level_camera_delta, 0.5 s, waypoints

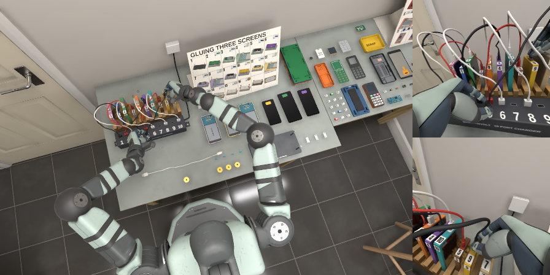R -151 1088 484, -60 78 -18, -26 2 97, 0, tips 13 32 104, 14 46 105, 6 38 52, -8 36 47. L -237 1139 324, 41 78 46, 75 0 -67, 5, tips 12 -27 105, 14 -50 106, 6 -38 53, -8 -36 47. Base. Camera 1253, 2 96 26, 100 -2 0

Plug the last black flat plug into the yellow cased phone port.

R501502500500500499500t499510497i502490496m500500500r500500500 L500500500500500500495t501489497i502511496m500500500r500500500 B500500500
